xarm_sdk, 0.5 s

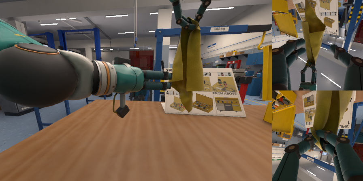R 590 -16 1257, 72 -37 -59, 25 93 -28, 0, tips 0 -6 146, 12 4 147, -12 4 148. L 468 85 1071, 90 -42 -7, 42 91 0, 55, tips 0 37 146, 12 -36 146, -12 -35 146. Base. Head 22 12. Camera 195 35 1095, 91 36 -21, 37 -93 0
right.set_servo_cartesian([589.6, -15.7, 1257.1, -154.7, 49.2, -175.2])
right.set_gripper_position(0)
right.move_thumb(0.0, -5.6, 145.6)
right.move_index(11.5, 4.3, 146.6)
right.move_middle(-11.5, 4.0, 148.2)
left.set_servo_cartesian([468.4, 84.7, 1071.1, 177.4, 85.9, 152.3])
left.set_gripper_position(373)
left.move_thumb(0.0, 37.0, 145.7)
left.move_index(11.5, -35.5, 146.5)
left.move_middle(-11.5, -35.2, 146.5)
base.move(0.0, 0.0, 0.0)
head.move(21.9, 11.9)

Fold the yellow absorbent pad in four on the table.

right.set_servo_cartesian([595.3, -31.3, 1250.8, -159.3, 52.8, -188.8])
right.move_thumb(0.0, 10.9, 137.1)
right.move_index(11.5, -8.2, 140.7)
right.move_middle(-11.5, -11.6, 140.5)
left.set_servo_cartesian([468.3, 84.7, 1070.7, 177.5, 85.9, 152.4])
left.move_thumb(0.0, 37.1, 145.7)
left.move_index(11.5, -35.6, 146.2)
left.move_middle(-11.5, -35.3, 146.4)
base.move(0.0, 0.1, 0.0)
